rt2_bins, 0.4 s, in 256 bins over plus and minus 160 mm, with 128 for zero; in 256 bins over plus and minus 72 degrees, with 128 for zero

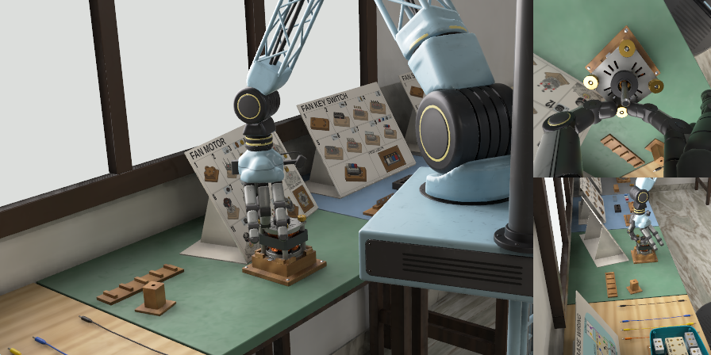R 564 -247 918, 0 0 -100, -50 87 0, 12, tips 0 -19 159, 30 124 157, 0 16 162, -30 125 157. Base. Camera -184 1257 1524, 42 -86 -29, -90 -42 -6

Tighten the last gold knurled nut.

0 128 129 128 128 128 128 255 128 136 123 128 123 133 128 118 120 128 122 133 128 128 128
